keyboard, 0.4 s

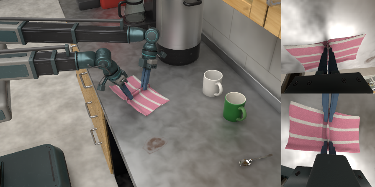R -84 873 1074, 37 92 14, 64 -15 -75, 6. L -20 873 1137, -19 92 -34, 65 -15 -75, 4. Camera 890, -2 62 78, 100 4 0

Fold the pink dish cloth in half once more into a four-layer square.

R> d2 r16 s4 k11 l10 x6 L> d3 r17 s3 k11 l10 z2
